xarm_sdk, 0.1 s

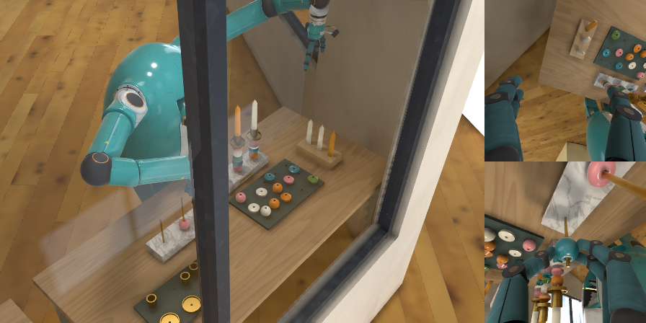R 288 -223 133, -14 40 -91, -95 -31 1, 28, tips 0 -22 146, 12 25 147, -12 22 146. L 445 367 394, 0 0 -100, 0 -100 0, 126, tips 0 75 145, 12 -74 147, -12 -74 147. Base. Camera 963 -1331 1432, -32 67 -67, 90 44 1
right.set_servo_cartesian([287.7, -223.3, 133.2, 179.5, 24.8, -72.2])
right.set_gripper_position(191)
right.move_thumb(0.0, -21.9, 145.6)
right.move_index(11.5, 25.0, 146.7)
right.move_middle(-11.5, 22.0, 146.3)
left.set_servo_cartesian([444.9, 366.6, 394.3, 179.9, 0.0, 0.0])
left.set_gripper_position(850)
left.move_thumb(0.0, 75.1, 145.4)
left.move_index(11.5, -74.1, 146.5)
left.move_middle(-11.5, -74.1, 146.5)
base.move(0.0, 0.0, 0.0)

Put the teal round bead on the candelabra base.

right.set_servo_cartesian([288.1, -223.7, 127.9, 179.5, 24.7, -72.2])
right.set_gripper_position(91)
right.move_thumb(0.0, -12.6, 142.7)
right.move_index(11.5, 16.7, 144.6)
right.move_middle(-11.5, 15.3, 144.5)
left.set_servo_cartesian([445.1, 366.8, 394.2, 179.9, 0.0, 0.0])
base.move(0.1, 0.0, 0.0)
